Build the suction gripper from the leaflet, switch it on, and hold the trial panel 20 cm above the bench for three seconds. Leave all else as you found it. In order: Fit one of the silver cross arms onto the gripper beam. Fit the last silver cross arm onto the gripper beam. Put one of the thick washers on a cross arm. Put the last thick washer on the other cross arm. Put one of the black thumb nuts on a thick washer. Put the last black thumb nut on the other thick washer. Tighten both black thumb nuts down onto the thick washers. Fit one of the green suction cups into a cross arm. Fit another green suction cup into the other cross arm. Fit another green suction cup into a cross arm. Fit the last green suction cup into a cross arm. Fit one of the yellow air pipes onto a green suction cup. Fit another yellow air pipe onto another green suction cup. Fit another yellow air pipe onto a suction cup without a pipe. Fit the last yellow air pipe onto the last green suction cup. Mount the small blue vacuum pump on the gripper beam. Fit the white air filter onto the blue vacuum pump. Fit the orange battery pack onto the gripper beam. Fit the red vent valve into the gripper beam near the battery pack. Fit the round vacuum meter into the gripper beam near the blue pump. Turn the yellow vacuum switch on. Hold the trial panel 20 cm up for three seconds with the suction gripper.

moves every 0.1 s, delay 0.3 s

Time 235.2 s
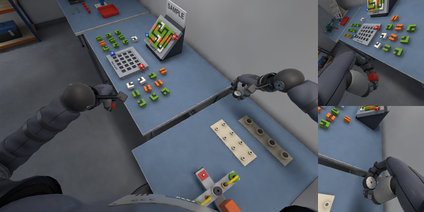C556 R587627352500600501474499597028t515526624i524568625m506569625r490541557l479541551e628577256 L454620334500600500502500400015t514470624i523440625m507440625r490457556l478458551e390600269 E506557

R497497498500500500500
hold
R500500500
hold
hold
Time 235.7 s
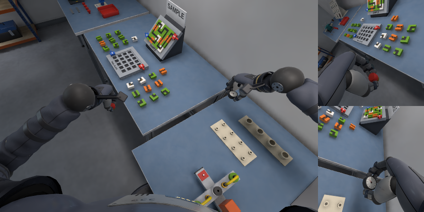C557 R579621347500600501474499597028t515526624i524568625m506569625r490543556l478541551e629576255 L454620334500600500502500400016t515470624i523439626m507440625r490457556l478458551e389600269 E506557

R499500500
R499500501
hold
Lt502474490
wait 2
B499500498
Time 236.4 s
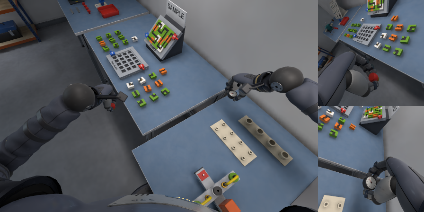C556 R579621347500600501474499597028t515526624i524568625m506569625r490543556l478541551e629576256 L454620334500600500502500400016t515470624i523439626m507440625r490457556l478458551e389600269 E506557

B496500492
B491500482
R500499498 B486500471
R501499497 B482501462
R502499497 L501499498 B477501454
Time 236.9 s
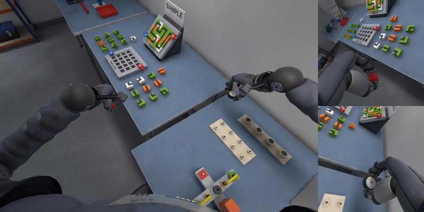C557 R579621347500600500474500597028t515526624i524568625m506569625r490543556l478541551e629576256 L454621334500600500502500400015t515470624i523440626m507440625r490457556l478458551e389600268 E506557

B473501448
L501499499 B470502441
B467502433
R500499498500501500500 B465502428
B463503424
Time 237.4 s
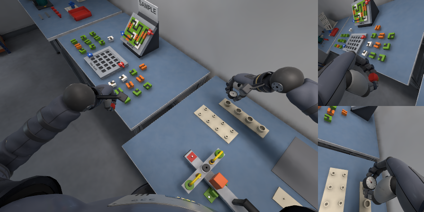C557 R579621347500600500474500597028t515526624i524568625m506569625r490543556l478541551e628576259 L454621334500600500502500400015t515470624i523440626m507440625r490457556l478458551e389600268 E506557

R500499499 L500500500 B461503420
B459503419
B459503419
B460503418
B461503420
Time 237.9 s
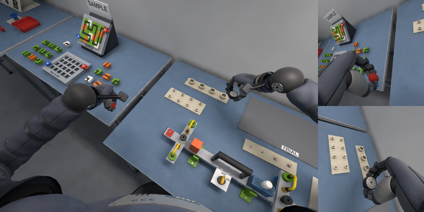C557 R579621347500600500475500597028t515526624i524568625m506569625r490543556l478541551e628576261 L454621334500600500502500400015t515470624i523440626m507440625r490457556l478458551e388600268 E506557

B462503422
B463503426
B466503432
B469502438
L499500500 B473502445
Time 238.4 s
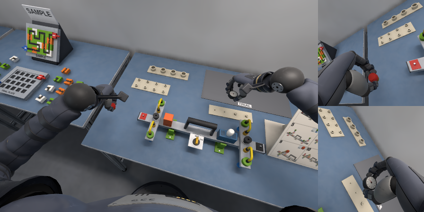C556 R579621347500600500475500597028t515526624i524568625m506569625r490543556l478541551e628576261 L454620334500600500502500400015t515470624i523440626m507440625r490457556l478458551e389600268 E506557

B476502453
B480501460
R499500501 B485501470
L498500500 B490501478
B494501487
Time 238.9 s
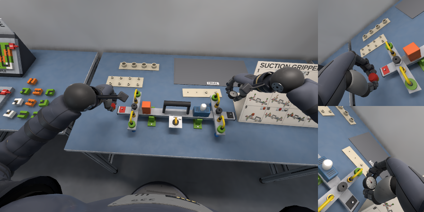C556 R579621347500600501475499597028t515526624i524568625m506569625r490543556l478541551e628576258 L454620334500600500502500400015t515470624i523440626m507440625r490457556l478458551e389601269 E506557

R498501503
L499501501
hold
R500499499500499500500
R501499499
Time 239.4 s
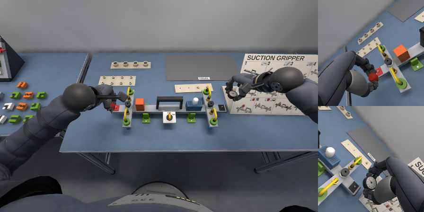C556 R579621347500600501475499597028t515526624i524568625m506569625r490543556l478541551e629576256 L454620334500600500502500400015t515470624i523440626m507440625r490457556l478458551e390600270 E506557

Lt502475491i498514495m499510496
R500500500
hold
hold
hold
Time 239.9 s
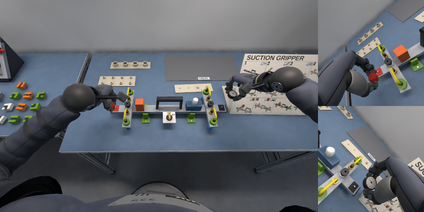C556 R579621347500600500474499597028t515526624i524568625m506569625r490543556l478541551e629576256 L454620334500600500502500400015t514470624i523440626m507440625r490457556l478458551e389600269 E506557

R499510500 L499505505 B500500500
R498522501 L497512512
R498533504 L494521519500501500500
R499537506 L492527524
R499533505 L491530525500501500500
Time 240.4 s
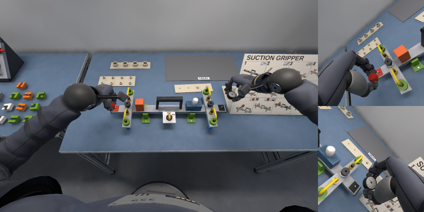C556 R579624347500600500474500597028t515526624i524568625m506569625r490543556l478541551e628577256 L453622336500600500502500400015t514470624i523440626m507439625r490457556l478458551e390600269 E506557

R499523503 L491528523
R500512501 L494522516
L497516508
R500499500 L499509502
hold
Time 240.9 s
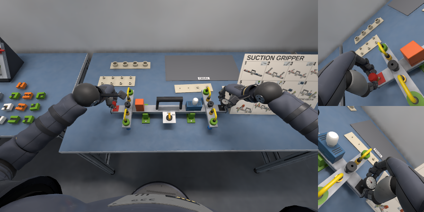C557 R578640349500600500474500597028t515526624i524568625m506569625r490543556l478541551e625584256 L449636348500600499500499400015t514470624i523440626m507439625r490457556l478458551e391602269 E506557

Rt500523493i498489497
hold
L500500500
R499503498 L499503501501500500500
R499505496 L498506502502500499500
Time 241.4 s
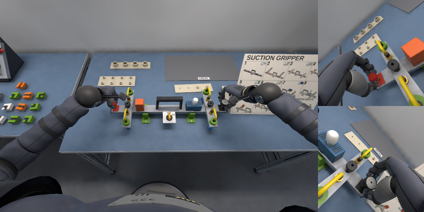C556 R578640349500600500474500597027t514526624i524568625m506569625r490543556l478541551e624584256 L449639349500600500500500400015t514470624i523440626m507439625r490457556l478458551e392603268 E506557

R499504497 L499505501
hold
L500500500
hold
hold
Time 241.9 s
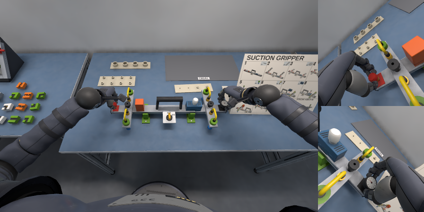C556 R578641349500600501474499597027t513526624i524568625m506569625r490543556l478541551e624584256 L449641350501600502500502400015t514470624i523440626m507439625r490457556l478458551e391603267 E506557

Rt503523493i498489497m500487495
R500500499
hold
hold
R501499500
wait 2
R500500500 Lt503476491m499512494
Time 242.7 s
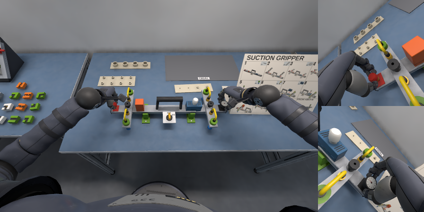C556 R578641348500600500474500597028t514526624i524568625m506569625r490543556l478541551e624584255 L449641350501600502500502400015t514470624i523440626m507439625r490457556l478458551e391603267 E506557

R499501500500501499500 L500501499
R498502501
R498503500 L500502499
R500503500 L500503500
R500503500 L500504500
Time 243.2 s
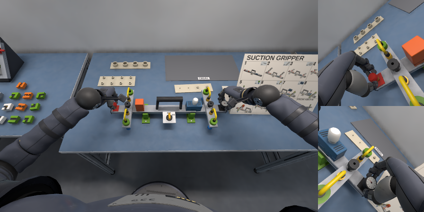C556 R578642348501600500475500597028t514526624i524568625m506569625r490543556l478541551e624584256 L449641349501600502500502400015t514470624i523440626m506440625r490457556l478458551e391603267 E506557

R500502500 L500503500
R500503500 L500504500
R500503500 L500504500
R500504500 L499505500
R501504500 L499506500
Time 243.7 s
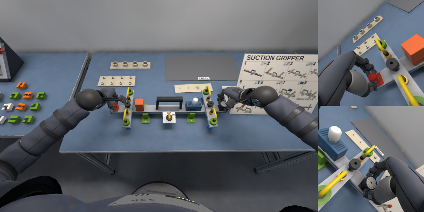C556 R578643349500600501475500597028t514526624i524568625m506569625r490543556l478541551e624585256 L449643350501600502500502400015t515470624i523440626m506440625r490457556l478458551e391603267 E506557

R500499500 L500500500
L500499500
hold
hold
hold
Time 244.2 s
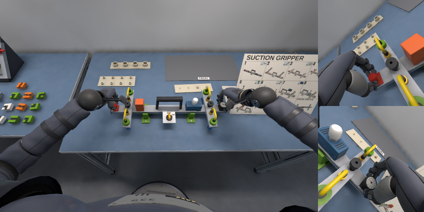C556 R578644349501600500475500597028t515526624i524568625m506568625r490543556l478541551e623586256 L449643350501600502500502400015t515470624i523440626m506440625r490457556l478458551e392603266 E506557

hold
R500501500500496500500 L500501500500504500500
R500503500500489500500 L500503500500511500500
R500505500500483500500 L500506500500517500500
R500507500500481500500 L500507501500519500500
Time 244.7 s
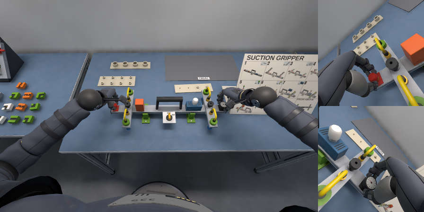C556 R578644349501600500474500597028t515526624i524568625m506568625r490543556l478541551e624586256 L449643350501600501500501400015t515470624i523440626m506440625r490457556l478458551e392603266 E506557

R500508501500481500500 L500506501500520500500
R500508500499480500500i499489497m500489496 L499506501500520500500
R499508500499487500500 L500507501499513500500
R499508499499502500500t496524492 L500507501499497500500
R498508499499514500500 L500507500499485500500
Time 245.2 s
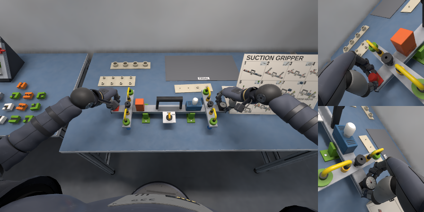C556 R578645350501600502446499584027t519525624i523568625m506567624r490543556l478541551e624583259 L449644350501600502469502405015t515470624i523440626m506440624r490457556l478458551e386597268 E506557

R498508499499518500500t495524492m500491497 L500506500500481500500
R499508500499519500500 L500506501500480500500
R500508500499520500500 L500507501499480500500
R500508501499516500500 L500506501499484500500
R501508501499509500500t504523493i498491498m500488496 L500506501
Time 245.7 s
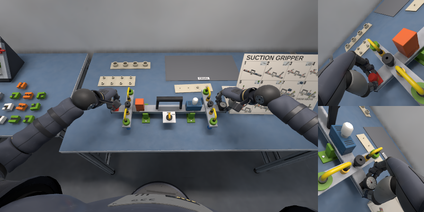C556 R578645350501600501457499590027t514525624i524567624m506568624r490543556l478541551e625583258 L449644350501600503482503402015t514470624i523440626m506440624r490457556l478458551e387599268 E506557

L500506501499497501500
Rt508524493
hold
Rt504514497i499495499m500493498 Lt502486496i499508497m500506498
R501507501t500501500i500499500m500499500 L500505501t500499500i500501500m500501500
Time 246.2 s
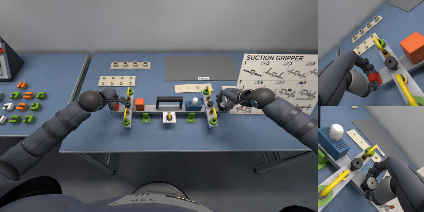C556 R577645350500600501474499597027t510525623i524566624m506569624r490543556l478541551e623586257 L449645351501600503500503400015t514470624i523440626m506440624r490457556l478458551e393604267 E506557

Rt499499500i500501500m500501500 L500504501t500501500i500499500m500499500
R502506501t499498500i500503500m500503500 L501503501t500502500i500497500m500497500
R501498501t499497500i500504500m500504500 L501499500t500503500i499496500m500496500
R500486500t501493500i500508500m500507500r500499502l500499501 L500492499t500506500i500491500m500492500r500501502l500501501
R498477496500499500500t503492500i500509500m500507500r500498504l500499503 L499486499t501509500i500489500m500490501r500503503l500502504
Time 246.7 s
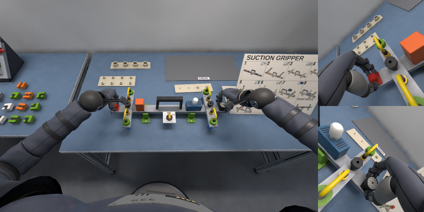C556 R578646349501600500474500597030t510523624i524568625m506570625r490543556l478541551e623586256 L449645350501600502500502400019t514473624i523439626m506439625r490457556l478458551e393604266 E506557

R495472488500497499500t504494501i499507501m500505501r500497505l500499503 L500485500t501505500r500502506l501502506
R487471481501492499500t504506501i499495501m500492501r500498508l501499507 L501489500t501501500r500501504l500500504
R476474476501485498500t502509500i500489500m500489500l501499506 Li501499500m500498500r500500503l500500502
R466478477501479497500t501505500i500499500m500499500 Lr500500502l500500502
R461483480501475496500t501512498i499496499m500497499r500501500l501500500 Lr500500502
